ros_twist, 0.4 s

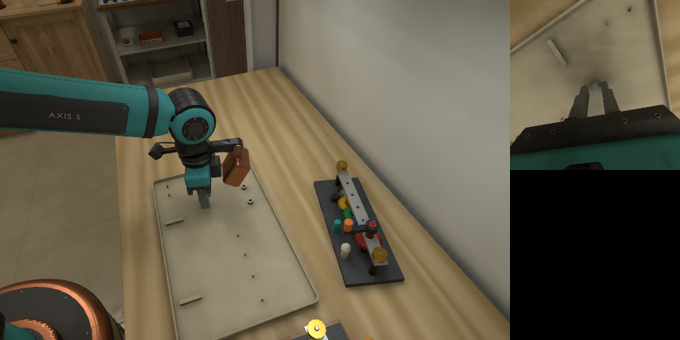R 629 151 828, -1 0 -100, 9 100 0, 24. Camera 674 -363 1381, 10 72 -69, 98 -18 -4

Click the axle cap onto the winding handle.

twist: {linear: {x: 0.002, y: -0.003, z: -0.016}, angular: {x: 0.00, y: 0.00, z: 0.00}}
gripper: {position: 0.024}
